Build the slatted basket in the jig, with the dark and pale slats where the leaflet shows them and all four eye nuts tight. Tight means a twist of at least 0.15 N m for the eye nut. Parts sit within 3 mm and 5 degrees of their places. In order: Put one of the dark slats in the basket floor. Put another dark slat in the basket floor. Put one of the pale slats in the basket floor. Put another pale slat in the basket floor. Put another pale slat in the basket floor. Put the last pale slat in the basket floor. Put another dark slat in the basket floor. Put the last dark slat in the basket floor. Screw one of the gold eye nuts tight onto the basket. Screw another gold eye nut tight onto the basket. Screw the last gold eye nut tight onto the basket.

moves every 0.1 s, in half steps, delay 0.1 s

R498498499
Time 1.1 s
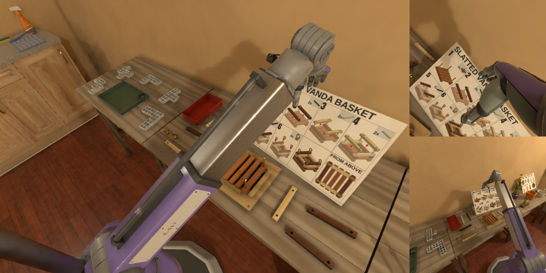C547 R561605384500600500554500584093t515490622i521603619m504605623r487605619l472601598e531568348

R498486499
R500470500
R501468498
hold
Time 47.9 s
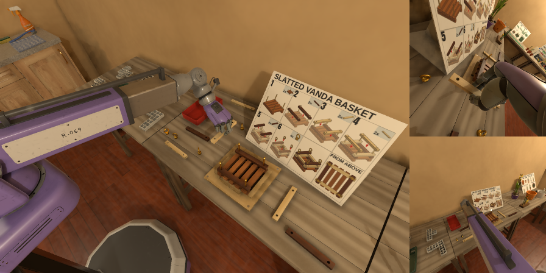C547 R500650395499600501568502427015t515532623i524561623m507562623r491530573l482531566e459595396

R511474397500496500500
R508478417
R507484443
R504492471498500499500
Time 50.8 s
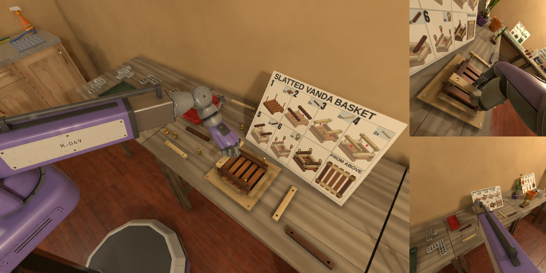C547 R503654369499600499570500428016t515531623i524561623m507562623r492530574l482531566e461598375

R499538502r500500499l501500500
R499520502t500499500i500501500m500502500r500500499l500500499
Rt500499500i500502500m500502500
Rt500495500i500505500m500505500
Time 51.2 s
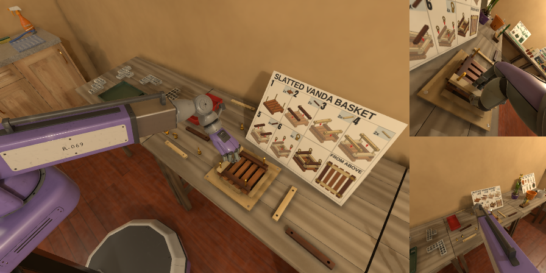C547 R503659370499600499570500428019t515530623i524563623m507564624r492530574l481531566e461602375

Rt500493499i500510500m500507499r500501502l501501502
Rt500495499i500507500r500501503
Rt500502500i500499500m500499500l501501502
Rt500501500i500499500m499500500r500500502l500501502
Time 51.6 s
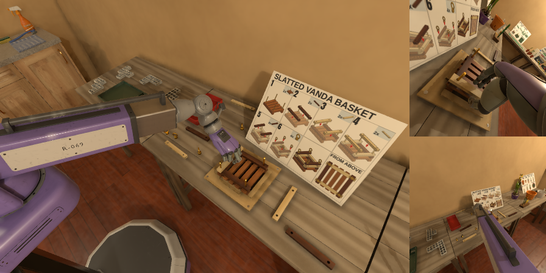C547 R503659370499600499570500428030t515525622i524570623m507570623r492531576l482532567e460602375

Rt500498500i500503500m500503500
Rr500500501l500500502
Ri500503500l500500502
hold
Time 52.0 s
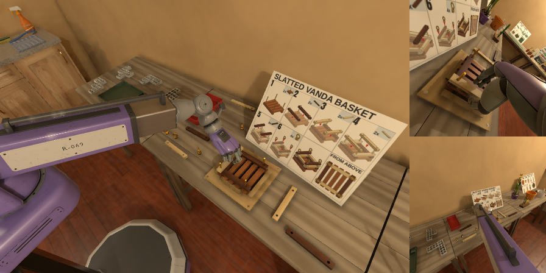C547 R503659370499600499570500428034t515523622i524572623m507572623r492531578l482532570e461602375

Rt500501500i500498500m500498500
hold
R498496499
hold
R498494499
R498486499
R502478497
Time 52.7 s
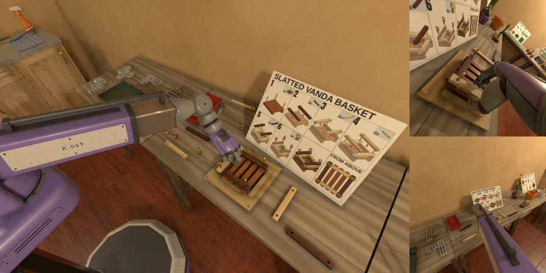C547 R503658370499600499570500428032t515524622i524571623m506571623r492531578l482532570e460601375

R515474486
R531476471
R551482450501498498500
R564492435501496498500
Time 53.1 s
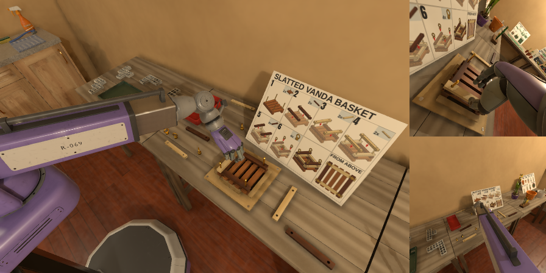C547 R508653365499600499570500428032t515524622i524571623m506571623r492531578l482532570e466597370

R574500428500496500500
R580502427498496499500
R581506423500496497500
R577510417500496497500
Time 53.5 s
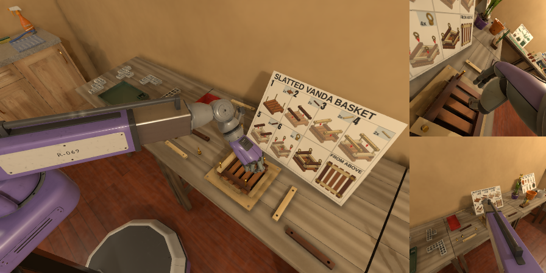C547 R524653351499600500572501431032t515524622i524571623m506571623r492531578l482532570e480598357

R576512419500496497500
R574512422500496497500
R562512439
R543508457500498497500
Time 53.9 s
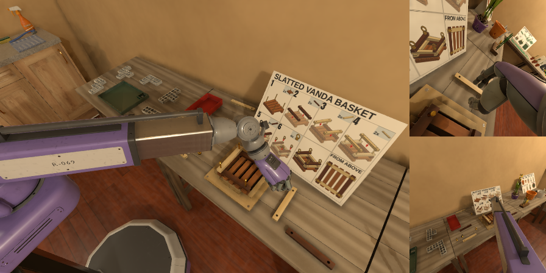C547 R538656336499600500574500433032t515524622i524571623m506571623r492531578l482532570e492600346

R525504476
R513502489
hold
R498500499500500500500
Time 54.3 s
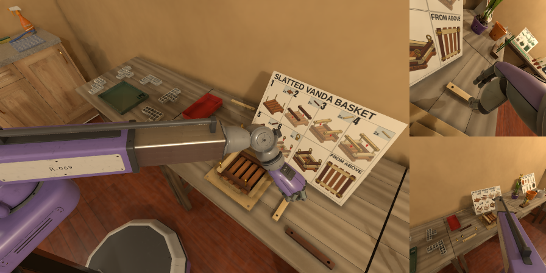C547 R545657330500600500574500433032t515524622i524571623m506571623r492531578l482532570e498602341

hold
R498498499
R500500500
R500518497
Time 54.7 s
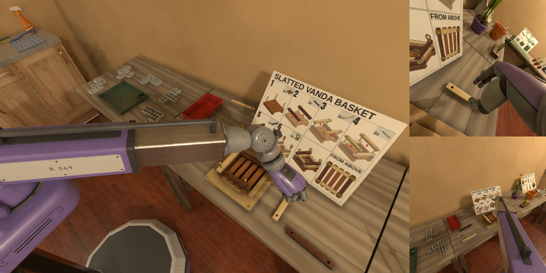C547 R545658329500600500575500433032t515524622i524571623m506571623r492531578l482532570e498602341

R497538493
R497550493
R498550496500498500500t500502500i500498500m500499500
R498544499t500505500i500495500m500495500
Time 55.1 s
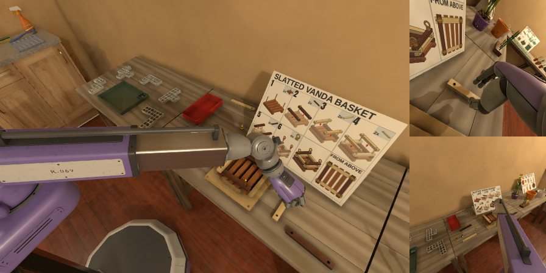C547 R545666328500600500575500433032t515524622i524571623m506571623r492531578l482532570e498608340

R500534500t500505500i500495500
R498520499t500503499i500498500m500499500
R498506499t501512496i499493498m500495498r500500497l501500499
Rt500501500i500498500m500499500r499500500l500500501
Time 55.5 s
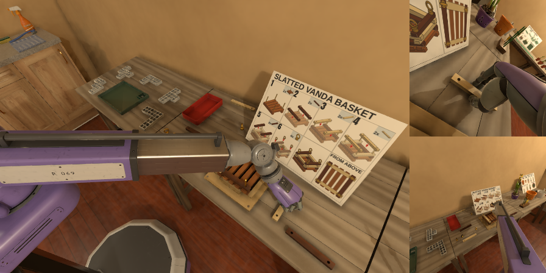C547 R545672328500600500575500434023t515529622i524566623m506567623r492531578l482532570e498615340

Rt501507498i499496499m500496499r500500498l501500499
Rt501511497i499493499m499495499r500499496l501499496
R501498498t501508498i499494499m500496499l502499496
Rt501505498i500496499r500499496l502499496
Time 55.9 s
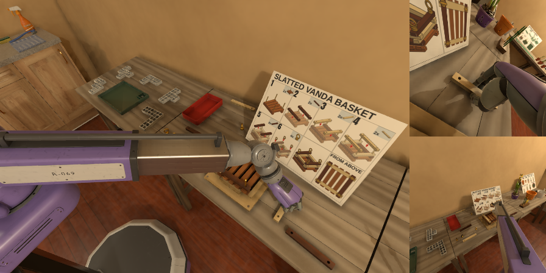C547 R545672328500600500575500434014t515534621i523563623m506563622r492530574l482531566e498615340

R501498498t501503499m500498500r500499496l502500496
Rt500502499i500498499m500499500r500499496l501500496
Rt500502500i500498500m500501500r500499496
Rt500501500r500499496
